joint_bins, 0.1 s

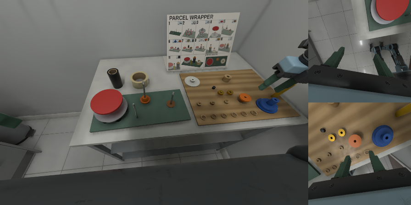R joints 124 83 -82 105 -89 96 -144, 453 -491 142, 9 0 -100, -24 -97 -2, 50. L joints 132 77 -64 134 -66 109 -141, 339 328 241, 9 -4 -99, -38 -92 0, 80. Torso joints 350. Base. Head -5 54. Camera 206 -6 441, 58 -5 -81, -8 -100 0

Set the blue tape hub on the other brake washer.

126 129 128 117 127 131 121 106 128 128 128 128 128 128 128 186 128 128 128 128 128 128
